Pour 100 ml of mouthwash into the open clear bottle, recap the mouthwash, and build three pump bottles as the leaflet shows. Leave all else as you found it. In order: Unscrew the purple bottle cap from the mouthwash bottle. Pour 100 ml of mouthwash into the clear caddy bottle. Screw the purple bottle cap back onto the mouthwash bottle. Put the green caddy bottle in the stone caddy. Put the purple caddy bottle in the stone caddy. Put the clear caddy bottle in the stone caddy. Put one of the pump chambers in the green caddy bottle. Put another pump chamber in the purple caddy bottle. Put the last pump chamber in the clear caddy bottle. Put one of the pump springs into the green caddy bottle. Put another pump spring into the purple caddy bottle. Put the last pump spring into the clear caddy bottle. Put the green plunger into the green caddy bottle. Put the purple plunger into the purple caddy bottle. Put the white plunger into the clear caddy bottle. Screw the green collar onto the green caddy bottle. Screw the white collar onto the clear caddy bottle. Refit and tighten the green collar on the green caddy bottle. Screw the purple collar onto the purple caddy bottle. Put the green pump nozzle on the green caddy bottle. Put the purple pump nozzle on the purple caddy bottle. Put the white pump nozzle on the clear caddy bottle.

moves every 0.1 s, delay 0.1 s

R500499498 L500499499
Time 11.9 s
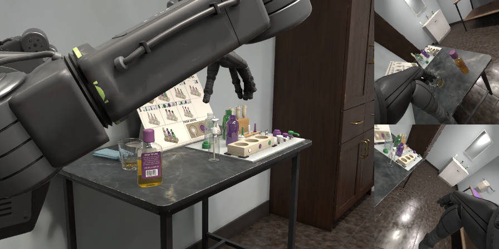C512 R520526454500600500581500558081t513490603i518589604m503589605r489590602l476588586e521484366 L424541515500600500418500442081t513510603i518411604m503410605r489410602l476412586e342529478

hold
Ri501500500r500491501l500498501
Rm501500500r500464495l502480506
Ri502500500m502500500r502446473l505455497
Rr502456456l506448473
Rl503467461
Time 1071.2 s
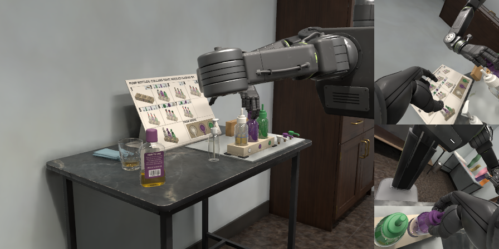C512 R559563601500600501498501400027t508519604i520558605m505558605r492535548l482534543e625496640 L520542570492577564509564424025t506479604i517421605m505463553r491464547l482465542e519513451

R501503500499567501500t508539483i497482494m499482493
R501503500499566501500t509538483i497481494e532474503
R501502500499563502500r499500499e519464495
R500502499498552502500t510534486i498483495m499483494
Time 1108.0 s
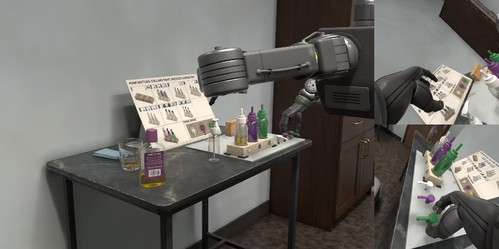C512 R606587642501600500403501476036t512515604i520564606m505563605r492534556l482533550e693510636 L520542570492577564509564424025t506479604i517421605m505463553r491464547l482465542e519513451

hold
hold
hold
hold
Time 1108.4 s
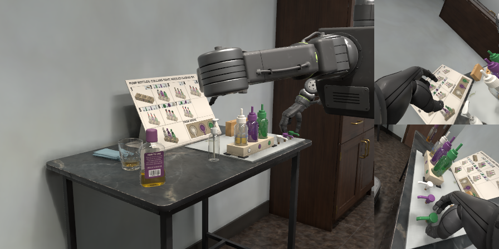C512 R606587642501600500403501476036t512515604i520564606m505563605r492534556l482533550e693510636 L520542570492577564509564424025t506479604i517421605m505463553r491464547l482465542e519513451

hold
hold
hold
hold
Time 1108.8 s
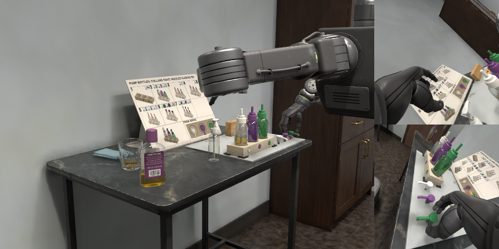C512 R606587642501600500403501476036t512515604i520564606m505563605r492534556l482533550e693510636 L520542570492577564509564424025t506479604i517421605m505463553r491464547l482465542e519513451

hold
hold
hold
hold
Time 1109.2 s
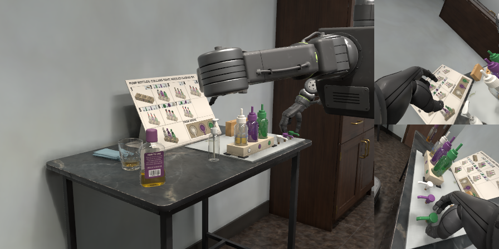C512 R606587642501600500403501476036t512515604i520564606m505563605r492534556l482533550e693510636 L520542570492577564509564424025t506479604i517421605m505463553r491464547l482465542e519513451

Rt500504500i500495500m500497500
Rt500505500i500494500m500495500
Rt500505500i500494500m500495500
Rt500505500i500493500m500495500
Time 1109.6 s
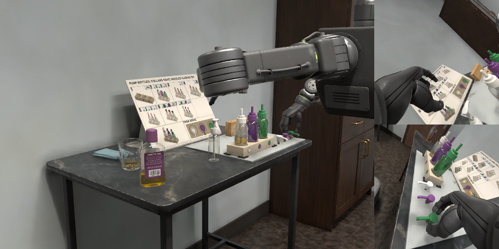C512 R606587642501600500403501476027t513519605i520559606m505559605r492534556l482533550e693510636 L520542570492577564509564424025t506479604i517421605m505463553r491464547l482465542e519513451

Rt500504500i500493500m500495500
Rt500504500i500493500m500495500
Rt500504500i500493500m500495500
Rt500504500i500499499m500495500
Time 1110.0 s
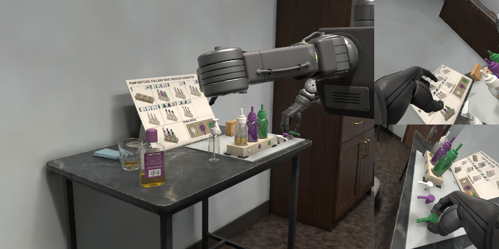C512 R606587642501600500403501476017t513523605i520552606m505554606r492534556l482533550e693510636 L520542570492577564509564424025t506479604i517421605m505463553r491464547l482465542e519513451

Rt500501500i500498499m500499500
Rt500506498i499493498m500497498r500500499
Rt501511496i499490497m500495497r500500497l500500498
Rt501510497i498491498
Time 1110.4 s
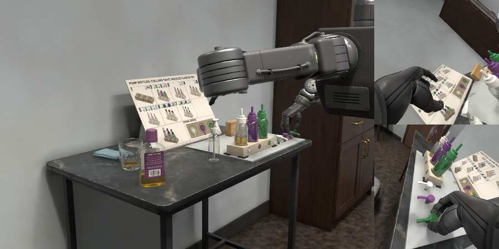C512 R606587642501600500403501476015t512525604i521551606m506553605r492534555l482533549e693510636 L520542570492577564509564424025t506479604i517421605m505463553r491464547l482465542e519513451

Rt501511497i498491497m499494498
Rt501512496m499493497r500500498l500500498
Rt502514496i498490497r500500498
Rr500500498l501500498
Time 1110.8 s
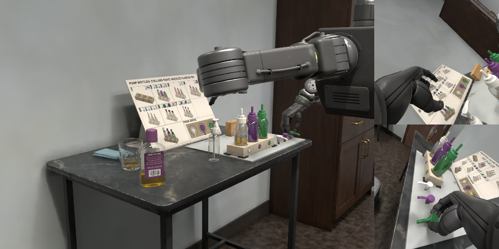C512 R606587642501600500403501476014t512525604i520551606m505553605r492533552l482533547e693510636 L520542570492577564509564424025t506479604i517421605m505463553r491464547l482465542e519513451

R500497499r500500498l501501498
R498485498r500500498
R494472495
R484459487t501509497i498493497m500496498r500500498l500500498
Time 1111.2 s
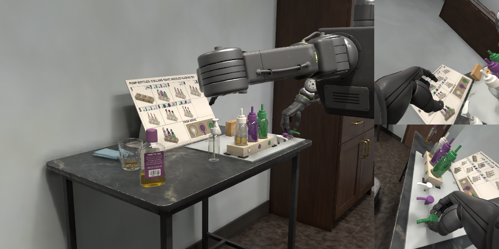C512 R606583642500600500403501476014t513525604i520550606m505552605r492533550l483534545e694509635 L520542570492577564509564424025t506479604i517421605m505463553r491464547l482465542e519513451

R474453480499500499500m500496499r500501498
R467449475
R464448473t501512497i499492498l500501499
R463448472499500499500t502514497m500495498r500501499
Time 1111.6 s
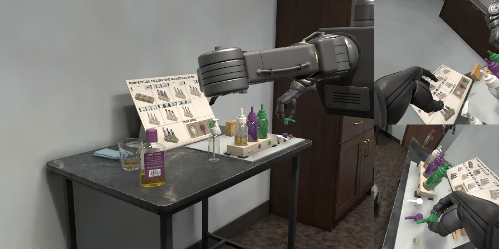C512 R596568635502600500403501476015t512524604i520550606m505552605r492534548l482534543e690506638 L520542570492577564509564424025t506479604i517421605m505463553r491464547l482465542e519513451

R463448471t502515496i499491497m500494497
R463448471498500499500
R462450471r499501499
R459460468m500494498e453472511
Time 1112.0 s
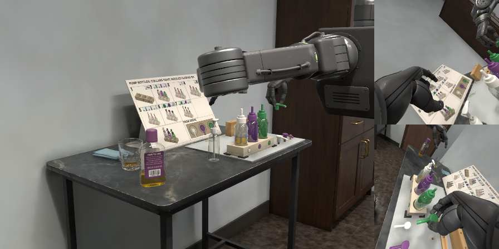C512 R584551626503600498403503476014t512525604i521550606m505552605r492535547l482535543e679500642 L520542570492577564509564424025t506479604i517421605m505463553r491464547l482465542e519513451

R458473467499500499500t501510497i498494498m500496499
R464489472499500499500t502511497i498493498r500501500
R474501479t502513496i498492497m500495498
R486505488t502515495i498491496m500494497
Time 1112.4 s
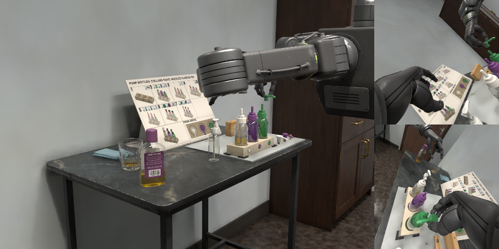C512 R572545616505600498403504476014t512525604i520550606m505552605r491536547l482535543e664493644 L520542570492577564509564424025t506479604i517421605m505463553r491464547l482465542e519513451

R495504494t502512496i499492497
Rt501510497i499493498m500496498
hold
hold
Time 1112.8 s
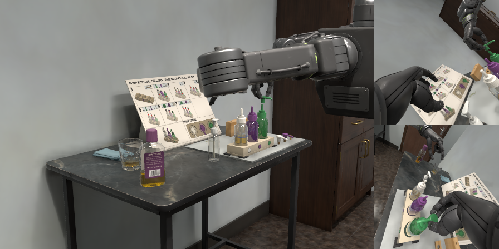C512 R571547615504600497403504476014t512524604i521550606m505552605r492536547l482535543e662493645 L520542570492577564509564424025t506479604i517421605m505463553r491464547l482465542e519513451

Rm500496499
hold
hold
hold
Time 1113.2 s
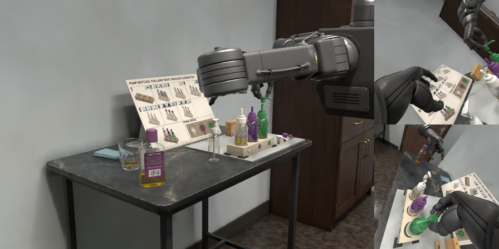C512 R571547615504600497403503476014t512524604i521550606m506553605r492536547l482535543e662493645 L520542570492577564509564424025t506479604i517421605m505463553r491464547l482465542e519513451

hold
hold
R500500500500503501500
R500499500501506502500
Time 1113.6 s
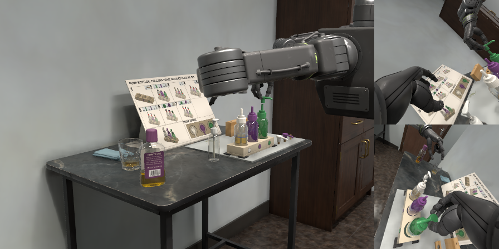C512 R571547615504600497403503477014t512524604i521550606m506553605r492536547l482535543e662493645 L520542570492577564509564424025t506479604i517421605m505463553r491464547l482465542e519513451

R500499499501508503500
R500499499501508504500
R500499499
hold
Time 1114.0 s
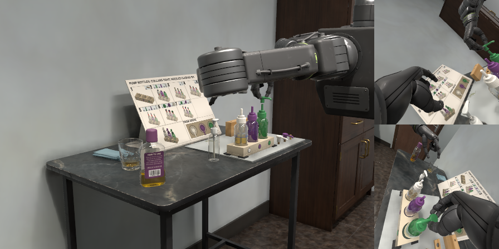C512 R570547615500600498401500485014t512524604i521550606m506553605r492536547l482535543e663493645 L520542570492577564509564424025t506479604i517421605m505463553r491464547l482465542e519513451

hold
Rt503510498
hold
hold
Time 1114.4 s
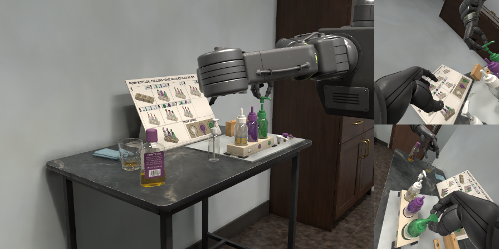C512 R570546615500600498401500486014t513524604i521550606m506552605r492536547l482535543e663493645 L520542570492577564509564424025t506479604i517421605m505463553r491464547l482465542e519513451

hold
hold
R502500500
R502500500500501500500
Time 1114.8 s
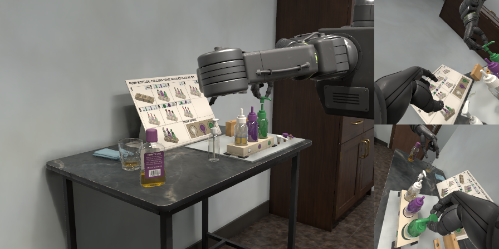C512 R570547615500600498401500485014t514524605i521550606m505552605r492536547l482535543e663493645 L520542570492577564509564424025t506479604i517421605m505463553r491464547l482465542e519513451

hold
Rt500511497
hold
hold
